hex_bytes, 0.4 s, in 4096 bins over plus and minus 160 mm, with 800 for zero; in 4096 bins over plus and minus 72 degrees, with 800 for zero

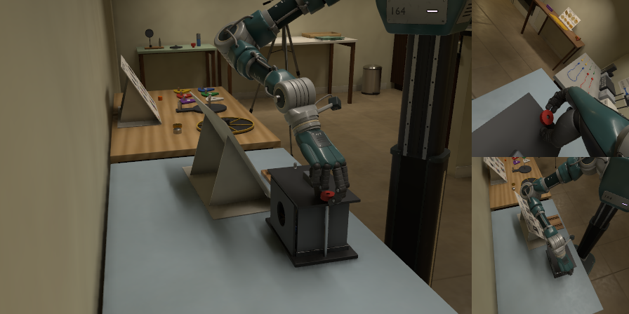R 184 411 913, -1 100 1, 51 1 -86, 36, tips 15 21 124, 23 72 125, 7 73 126, -10 40 65, -21 39 60. Base. Camera 575, -1 33 94, 100 2 0

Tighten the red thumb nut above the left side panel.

8058067FA7FC7F33BB9F5800800800800800800800800800800800800800800800800800800
